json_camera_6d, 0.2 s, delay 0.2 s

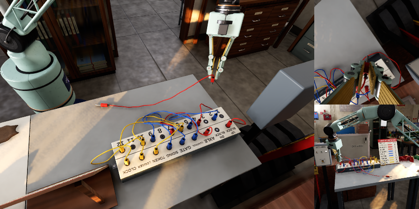R 256 -142 757, -3 85 52, 93 21 -30, 13. Base. Camera 700, 5 -62 -79
{"arm": {"position": [0.256, -0.142, 0.757], "rotation": [0.366, -0.477, 0.799, 0.930, 0.211, -0.300], "gripper": 0.013}, "base": [0.000, 0.000, 0.000]}

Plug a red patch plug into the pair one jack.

{"arm": {"position": [0.289, -0.122, 0.735], "rotation": [0.171, -0.287, 0.943, 0.980, 0.152, -0.131], "gripper": 0.000}, "base": [0.000, 0.000, 0.000]}
